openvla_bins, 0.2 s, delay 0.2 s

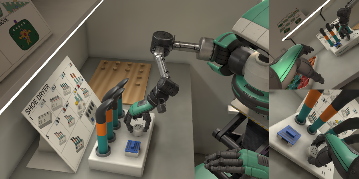R 13 155 1099, -1 84 54, -99 -7 9, 38, tips 16 20 124, 24 72 126, 6 72 125, -11 43 56, -22 42 51. L 248 229 766, -59 56 58, 75 65 14, 96, tips 15 12 123, 21 -106 124, 4 -106 125, -13 -107 122, -28 -104 102. Base. Camera 806, 1 -84 -54

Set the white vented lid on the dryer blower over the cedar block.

129 127 128 129 148 141 60 128 128 128 128 128 128 128 128 128 128 128 128 128 128 128 128 128 128 128 128 128 255 128 128 128 128 128 128 128 128 128 128 128 128 128 128 128 128 128 128
